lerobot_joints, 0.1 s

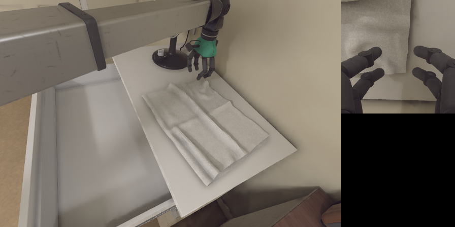R joints 68 301 302 0 -90 -72, 458 -1004 234, 0 0 -100, 100 7 0, 45, tips 18 -31 147, 18 30 146, -18 30 146, -18 -30 146. Torso joints 841. Camera 13 -608 602, 55 -37 -75, -43 -89 12
{"j1.pos": 67.9, "j2.pos": 300.8, "j3.pos": 302.5, "j4.pos": 0.0, "j5.pos": -89.8, "j6.pos": -71.7, "grip.pos": 35, "thumb_x.pos": 18.2, "thumb_y.pos": -30.6, "thumb_z.pos": 146.6, "index_x.pos": 18.4, "index_y.pos": 30.1, "index_z.pos": 146.4, "middle_x.pos": -18.4, "middle_y.pos": 29.9, "middle_z.pos": 146.1, "ring_x.pos": -18.4, "ring_y.pos": -30.3, "ring_z.pos": 146.1, "t1.pos": 841.2}

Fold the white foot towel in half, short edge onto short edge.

{"j1.pos": 68.0, "j2.pos": 300.4, "j3.pos": 302.1, "j4.pos": 0.0, "j5.pos": -89.8, "j6.pos": -71.8, "grip.pos": 37, "thumb_x.pos": 18.2, "thumb_y.pos": -31.6, "thumb_z.pos": 146.6, "index_x.pos": 18.4, "index_y.pos": 30.7, "index_z.pos": 146.3, "middle_x.pos": -18.4, "middle_y.pos": 31.9, "middle_z.pos": 146.1, "ring_x.pos": -18.4, "ring_y.pos": -30.5, "ring_z.pos": 146.1, "t1.pos": 841.2}
